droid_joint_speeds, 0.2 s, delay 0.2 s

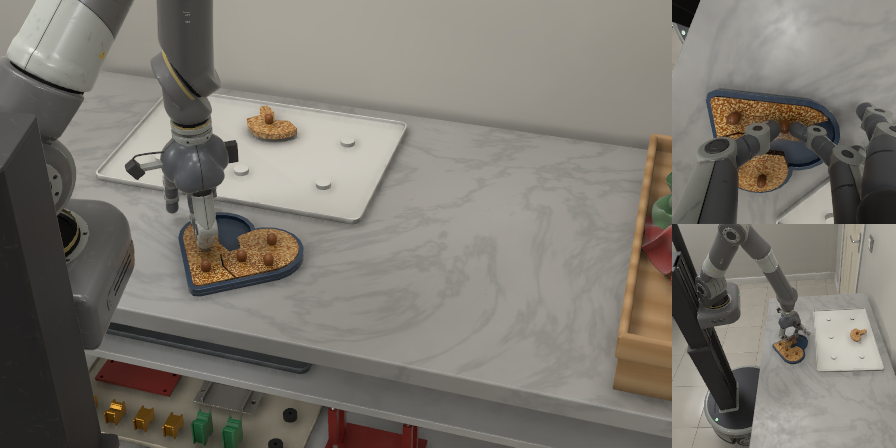R joints 45 35 28 135 -54 25 -6, 404 -116 900, -1 0 -100, 91 41 -1, 10, tips 0 -17 175, 30 95 176, 0 17 178, -30 102 174. Torso joints 852. Base. Camera -932 -507 1920, 80 11 -59, 12 -99 -2

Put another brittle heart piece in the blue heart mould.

[0.01, -0.01, 0.02, 0.00, 0.01, 0.01, -0.02, 0.88, 0.000, -0.018, -0.002, 0.000, 0.000, 0.000, 0.000, 0.022, 0.000, 0.000, 0.000, 0.000, 0.000, 0.000, 0.000, 0.00]
